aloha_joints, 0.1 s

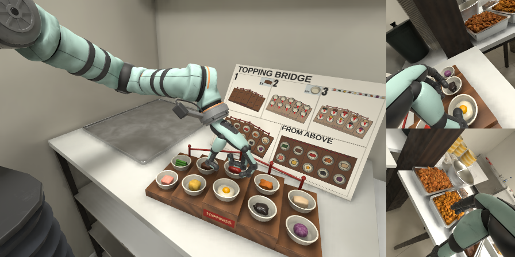R joints 80 83 -64 141 -143 94 -127, 390 -210 284, 0 0 -100, 100 0 0, 81, tips 13 -10 103, 18 89 104, 3 89 105. L joints 8 58 -9 115 79 -70 46, 430 301 115, -4 -30 -95, -99 13 0, 27, tips 13 -12 90, 13 -67 92, 6 -37 61. Torso joints 325. Base. Camera 448 -19 394, -25 84 -48, 96 29 1
[0.132, 1.012, -0.151, 2.011, 1.387, -1.220, 0.802, 0.33, 0.013, -0.012, 0.090, 0.013, -0.067, 0.092, 0.006, -0.037, 0.061, 1.389, 1.454, -1.123, 2.463, -2.494, 1.635, -2.219, 1.00, 0.013, -0.010, 0.103, 0.018, 0.089, 0.104, 0.003, 0.089, 0.105, 0.325, 0.000, 0.000, 0.000]

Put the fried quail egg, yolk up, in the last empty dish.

[0.135, 1.014, -0.150, 2.010, 1.394, -1.222, 0.802, 0.34, 0.013, -0.012, 0.090, 0.013, -0.067, 0.092, 0.006, -0.037, 0.062, 1.389, 1.453, -1.123, 2.462, -2.494, 1.635, -2.220, 1.00, 0.013, -0.010, 0.103, 0.018, 0.089, 0.104, 0.003, 0.089, 0.105, 0.325, 0.000, 0.000, 0.000]
